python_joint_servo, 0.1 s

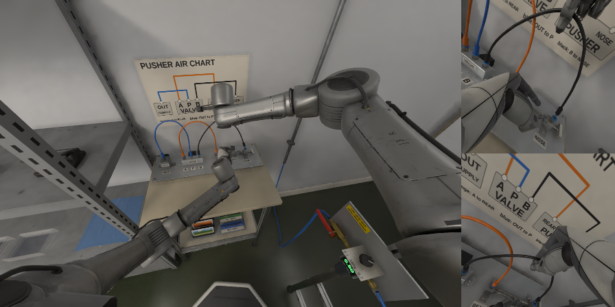R joints 96 24 -98 81 51 -58 87, 779 90 257, 16 -2 -99, 97 17 15, 0, tips 17 44 135, 18 55 135, 7 48 67, -11 46 60. L joints 27 9 -41 85 -26 -55 141, 744 10 102, 65 -63 -42, -63 -76 17, 12, tips 15 -31 134, 16 -71 135, 7 -47 80, -11 -43 71. Torso joints 818. Base. Head 3 44. Camera 139 5 670, 71 4 -70, 5 -100 0
right.servo_j([1.680, 0.412, -1.703, 1.420, 0.894, -1.011, 1.521])
right.gripper.move(0.000)
right.move_thumb(0.017, 0.044, 0.135)
right.move_index(0.018, 0.055, 0.135)
right.move_middle(0.007, 0.048, 0.067)
right.move_ring(-0.011, 0.046, 0.060)
left.servo_j([0.478, 0.158, -0.717, 1.480, -0.451, -0.959, 2.454])
left.gripper.move(0.012)
left.move_thumb(0.015, -0.031, 0.134)
left.move_index(0.016, -0.071, 0.135)
left.move_middle(0.007, -0.047, 0.080)
left.move_ring(-0.011, -0.043, 0.071)
torso.move(0.818)
base.move(0.000, 0.000, 0.000)
head.move(0.054, 0.769)

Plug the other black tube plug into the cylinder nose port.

right.servo_j([1.679, 0.414, -1.702, 1.423, 0.893, -1.011, 1.523])
right.move_thumb(0.019, 0.059, 0.130)
right.move_index(0.021, 0.041, 0.131)
left.move_thumb(0.015, -0.030, 0.134)
left.move_index(0.016, -0.070, 0.135)
